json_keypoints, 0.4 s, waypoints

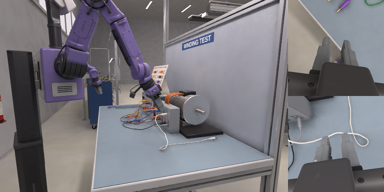R 420 -425 177, 47 -18 -87, -36 -93 0, 22. L 469 473 166, 33 10 -94, 30 -96 0, 22. Base. Camera -116 -993 351, 60 79 -14, 80 -61 -1
{"right": {"points": [363.9, -403.9, 281.4, 427.7, -405.6, 177.5, 412.4, -445.0, 177.4]}, "left": {"points": [430.4, 461.0, 278.4, 475.7, 452.6, 165.6, 463.2, 493.0, 165.5]}, "base": [0.0, 0.0, 0.000]}

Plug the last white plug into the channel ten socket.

{"right": {"points": [414.6, -490.5, 260.7, 478.0, -491.3, 156.6, 463.7, -531.0, 156.8]}, "left": {"points": [430.3, 459.3, 279.4, 475.6, 451.1, 166.6, 463.1, 491.5, 166.5]}}
